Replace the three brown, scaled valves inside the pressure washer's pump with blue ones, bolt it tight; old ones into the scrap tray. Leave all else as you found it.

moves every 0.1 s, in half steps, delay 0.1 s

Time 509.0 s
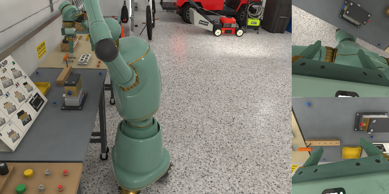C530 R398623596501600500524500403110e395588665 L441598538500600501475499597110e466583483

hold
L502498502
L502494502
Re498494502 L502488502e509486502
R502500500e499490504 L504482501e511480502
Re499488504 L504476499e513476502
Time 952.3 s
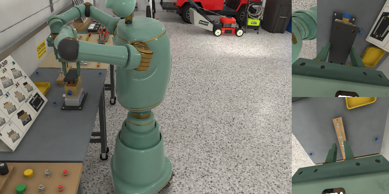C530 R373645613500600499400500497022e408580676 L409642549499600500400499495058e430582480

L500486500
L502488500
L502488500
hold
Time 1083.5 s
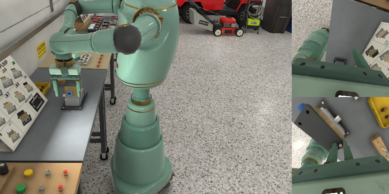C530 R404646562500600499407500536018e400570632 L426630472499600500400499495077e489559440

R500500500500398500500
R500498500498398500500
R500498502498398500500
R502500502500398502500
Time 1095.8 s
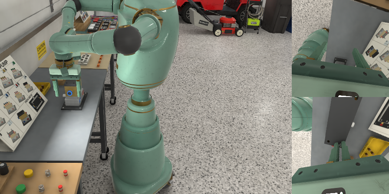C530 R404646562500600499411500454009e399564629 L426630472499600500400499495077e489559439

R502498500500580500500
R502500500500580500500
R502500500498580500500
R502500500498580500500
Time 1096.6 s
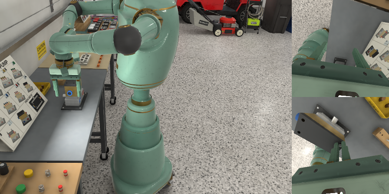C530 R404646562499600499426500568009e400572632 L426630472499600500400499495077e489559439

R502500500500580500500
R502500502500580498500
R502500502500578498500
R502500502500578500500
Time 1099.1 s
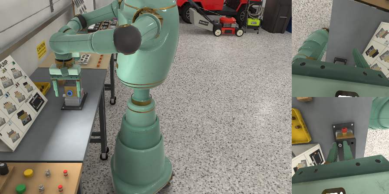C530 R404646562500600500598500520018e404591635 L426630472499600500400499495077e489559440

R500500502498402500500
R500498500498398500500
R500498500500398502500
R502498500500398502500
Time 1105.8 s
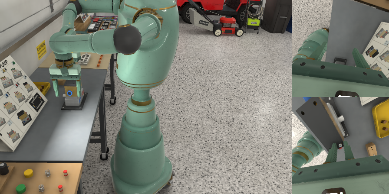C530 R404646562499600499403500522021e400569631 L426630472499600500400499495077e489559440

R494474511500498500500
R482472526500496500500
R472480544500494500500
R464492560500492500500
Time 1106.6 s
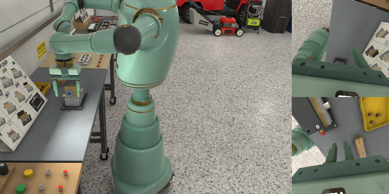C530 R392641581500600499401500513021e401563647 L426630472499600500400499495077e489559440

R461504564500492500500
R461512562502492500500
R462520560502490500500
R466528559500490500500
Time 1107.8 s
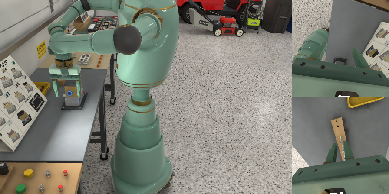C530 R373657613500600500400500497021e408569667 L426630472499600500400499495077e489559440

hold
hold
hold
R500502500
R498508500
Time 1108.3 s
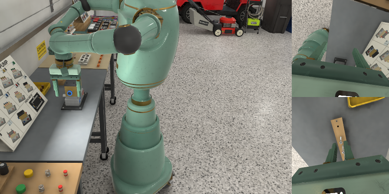C530 R373657613500600500400500497021e408569667 L426630472499600500400499495077e489559440

R498512500500498500500
R498512500
R500510500500500498500
R502510500
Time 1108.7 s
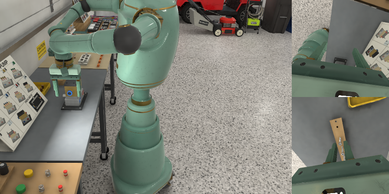C530 R372660613500600500400500496021e407571666 L426630472499600500400499495077e489559440

R502510500
R500508502
R500506502
hold
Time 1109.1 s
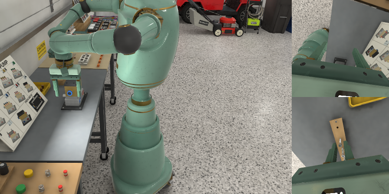C530 R373662613501600499400501497021e407572665 L426630472499600500400499495077e489559440

hold
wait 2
R500498500500500500479
hold
hold
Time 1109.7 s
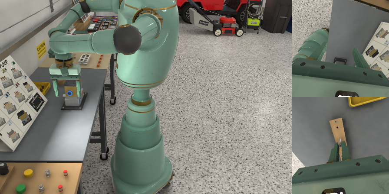C530 R373662613501600499400501497009e407572665 L426630472499600500400499495077e489559440

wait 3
R500496500
R500490500
R500484502
R500480502
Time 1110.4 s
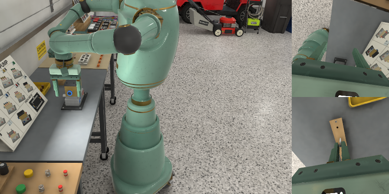C530 R373661613501600499400501496009e407572665 L426630472499600500400499495077e489559440

R502474500
R502470500
R502470500
R500472502
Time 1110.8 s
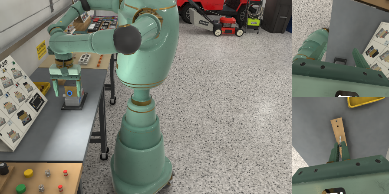C530 R373656613501600499400501497009e408569667 L426630472499600500400499495077e489559440

R500476502
R500480500
R500486500
R500490500
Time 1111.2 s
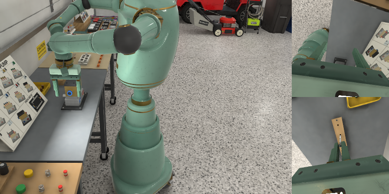C530 R373651613501600499400501497009e408566668 L426630472499600500400499495077e489559440

hold
R500498500
hold
hold
R500488500500496500500
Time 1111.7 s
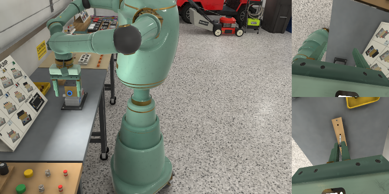C530 R372650613501600499400501497009e408565668 L426630472499600500400499495077e489559440

R500474500500492500500
R502456498500488500500
R505444495500482500500
R511448484500476500500
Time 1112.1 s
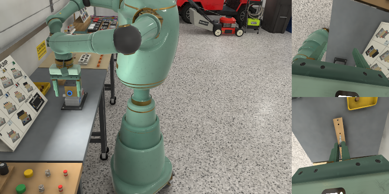C530 R372643612501600499401501489009e408562669 L426630472499600500400499495077e489559440

R517458472500470500500
R521470461500466500500
R524478455500466500500
R528480454500466500500
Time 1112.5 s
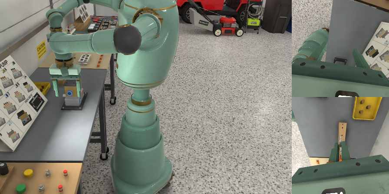C530 R376634606501600499406500466009e408557667 L426630472499600500400499495077e489559440

R526480454500464500500
R528482454500464500500
R528482454500466498500
R528480454500466498500
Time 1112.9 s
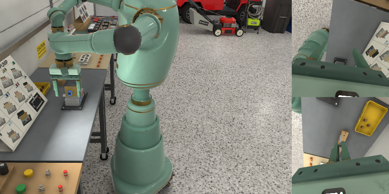C530 R382630595501600500418500442009e406554661 L426630472499600500400499495077e489559440

R526478452500464500500
R524480455498464500500
R524484457498466500500
R522486457500466500500
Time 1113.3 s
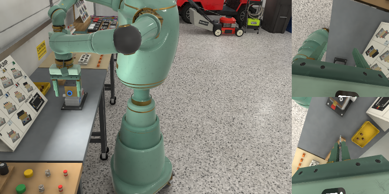C530 R387626585501600500437500422009e403551654 L426630472499600500400499495077e489559440

R523488459500464500500
R521488459500464500500
R521488459500464500500
R523488459500466500500
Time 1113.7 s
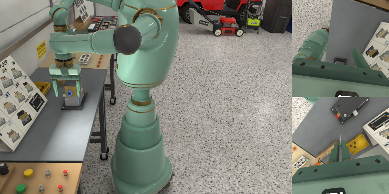C530 R392624576501600500460501408009e402549645 L426630472499600500400499495077e489559440

R523488461498466500500
R522488463498464500500
R522488463500464500500
R523488461500466500500
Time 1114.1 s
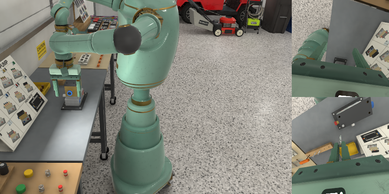C530 R397621567500600500487500401009e402547638 L426630472499600500400499495077e489559440

R523490461500466500500
R521492461500464500500
R519492460500464498500
R519496460498466498500
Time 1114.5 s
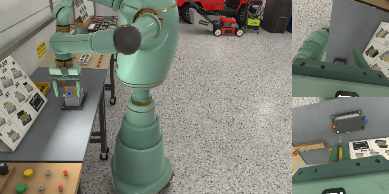C530 R401619559501600501514501401009e402545629 L426630472499600500400499495077e489559440

R521500461498466500500
R523502461500466502500
R523502461500464500500
R523502461500464500500
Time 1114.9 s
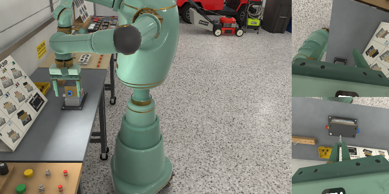C530 R406619550501600501539501408009e403545620 L426630472499600500400499495077e489559440

R524502463500466500500
R522502463498466500500
R521502461498464500500
R522504463500466500500
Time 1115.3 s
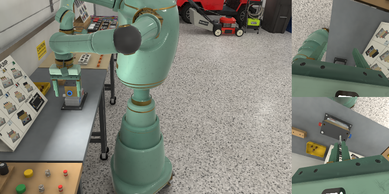C530 R411620541501600501563500422009e405545611 L426630472499600500400499495077e489559440

R520506468500470500500
R512514479500482500500
R505518493
R502516500
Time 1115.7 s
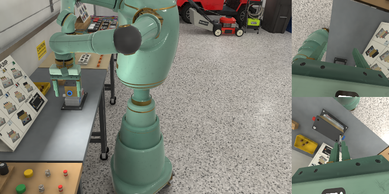C530 R414623535501600501576500435009e407546604 L427630472499600500400499495077e489559440

R500510500
hold
R500502500
hold
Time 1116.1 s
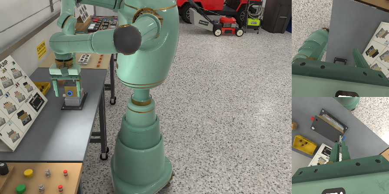C530 R414625535501600501576500435009e407548603 L426630472499600500400499495077e489559440

hold
hold
R502502500
R502504500
R502504500
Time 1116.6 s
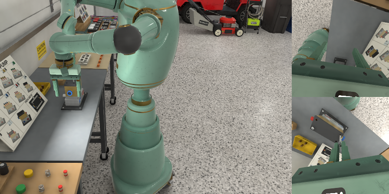C530 R414625535501600501576500435009e407548603 L426630472499600500400499495077e489559440

R500504500
hold
R500502502
hold
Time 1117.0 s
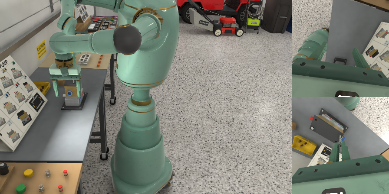C530 R414626535500600501576500435009e407549603 L426630472499600500400499495077e489559440

hold
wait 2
R502502500
hold
R500502500
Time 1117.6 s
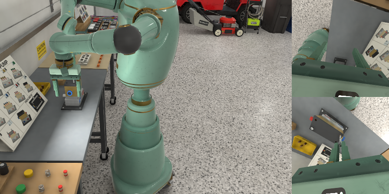C530 R414627535501600501576500435009e407549603 L426630472499600500400499495077e489559440

R500504502
hold
R502504500
R502508500
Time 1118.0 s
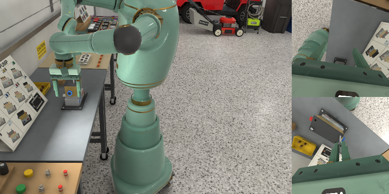C530 R414627535501600501576500434009e407550603 L426630472499600500400499495077e489559440

R502510500
R500510500
R500510500
R500512500
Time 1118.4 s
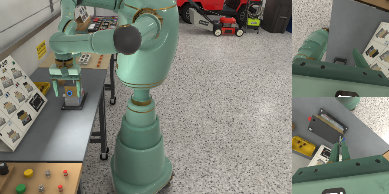C530 R414630535501600501576500434009e407551603 L426630472499600500400499495077e489559440

R500512502
R500510502
R500510502
R502510502
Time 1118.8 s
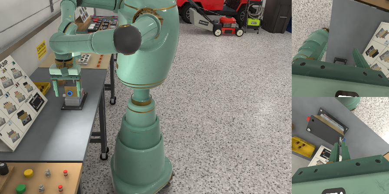C530 R414632535501600501576500435009e406553602 L426630472499600500400499495077e489559440

R502510500
R502510500
R502510500
R502510502
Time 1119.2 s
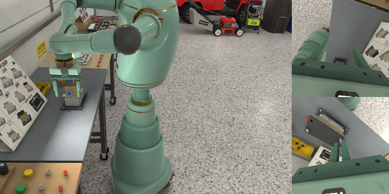C530 R414635535500600501576500435009e406554602 L426630472499600500400499495077e489559440

R500510502
R500510502
R500510500
R500510500
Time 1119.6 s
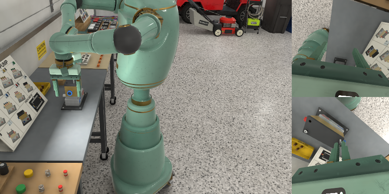C530 R414637535501600501576500435009e406556602 L426630472499600500400499495077e489559440

R500510500
R502510500
R500510502
R500510502
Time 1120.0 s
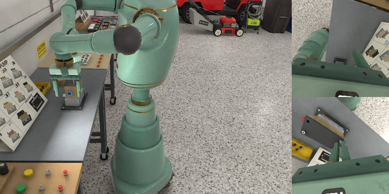C530 R414640535500600501576500435009e406557601 L426630472499600500400499495077e489559440

R500510500
R500510500
R500512500
R500512500
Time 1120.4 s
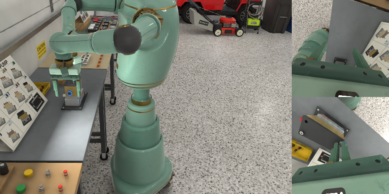C530 R414642535500600501576500435008e406559601 L426630472499600500400499495077e489559440

R502510500
R502510500
R500508500
R500506500
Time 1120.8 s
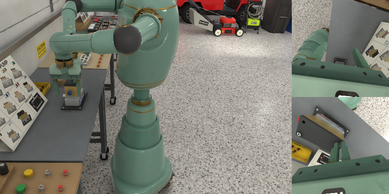C530 R414645535500600501575501434008e406561600 L426630472499600500400499495077e489559440

R500498500
hold
hold
hold
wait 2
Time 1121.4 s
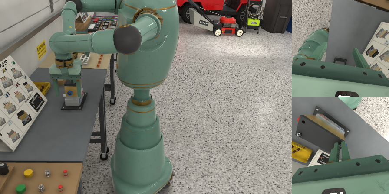C530 R414645535501600501576500435008e406561600 L426630472499600500400499495077e489559440

R502498498498500500505
hold
hold
hold
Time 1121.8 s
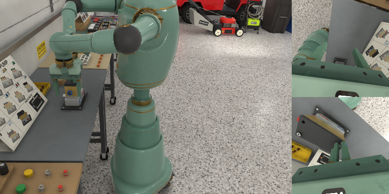C530 R414645535500600501576500434009e406561601 L426630472499600500400499495077e489559440

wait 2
R502500500500508500500
R502500500500524500500
R502500500498546500500
R502502498498566500500
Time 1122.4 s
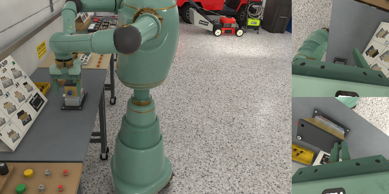C530 R414645535500600501566500425009e406561601 L426630472499600500400499495077e489559440

R502502500500576500500
R502502498500578500500
R502502498498580498500
R502502500498580498500
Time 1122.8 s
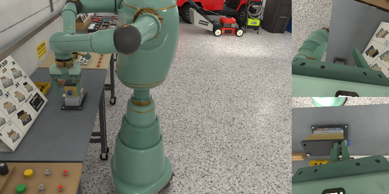C530 R414645535500600501515501401009e406563601 L426630472499600500400499495077e489559440

R502502500498580500500
R502502500500580500500
R502500500500580500500
R502500500500580500500
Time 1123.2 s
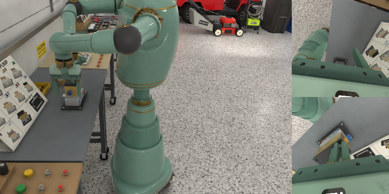C530 R414645535500600500455500411009e406565602 L426630472499600500400499495077e489559440

R502502500498580498500
R502502500498580498500
R502502500500580500500
R502502500500578500500
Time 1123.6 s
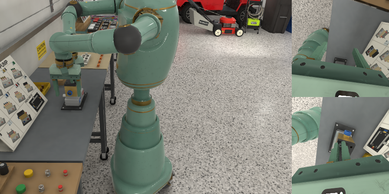C530 R414646535500600499412499453009e405568603 L426630472499600500400499495077e489559440

R502500500500578500500
R502500502500580498500
R502502502500580498500
R504502501500580500500
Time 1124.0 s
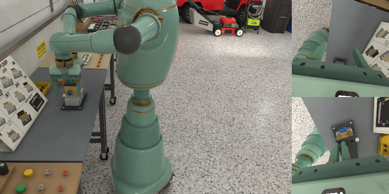C530 R414646535500600499401500511009e405571604 L426630472499600500400499495077e489559440

R504502501500580500500
R504500501500580498500
R504500501500578498500
R504502501500578500500
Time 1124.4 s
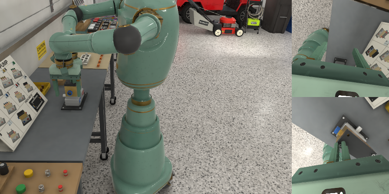C530 R414646535499600499425500566009e405574605 L426630472499600500400499495077e489559440

R504502499500580500500
R504502499500580498500
R504500499500580498500
R504500499500580498500
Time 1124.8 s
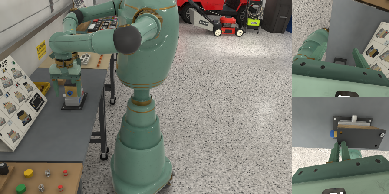C530 R414646535499600500477500597009e405578605 L426630472499600500400499495077e489559440

R504502499500580498500
R504502499498578500500
R504500499498578500500
R504500499500580498500
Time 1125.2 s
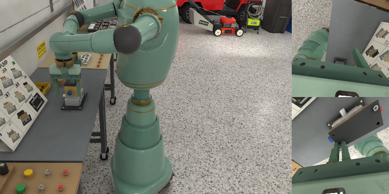C530 R414646535498600500537501593009e406582606 L426630472499600500400499495077e489559440

R504500499500580498500
R504502499500580500500
R504500497500578498500
R504500497498578498500
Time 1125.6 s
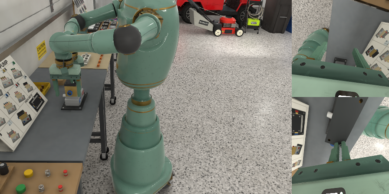C530 R414646535499600501584500555009e407586607 L426630472499600500400499495077e489559440

R504502497498570500500
R504500497500554500500
R504500497500534498500
R504500497498514498500
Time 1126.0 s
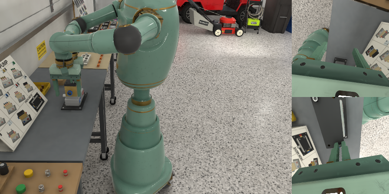C530 R414646535499600501599501511009e408590607 L426630472499600500400499495077e489559440

hold
hold
R502500500500500500500
hold
hold
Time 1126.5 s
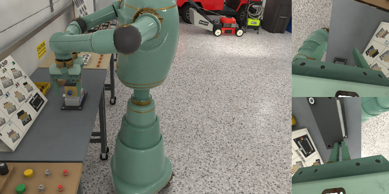C530 R414646535500600501600500506009e408591607 L426630472499600500400499495077e489559440

hold
R500500500500500500500
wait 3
R500500500500500500514
R500500500500500500509
hold
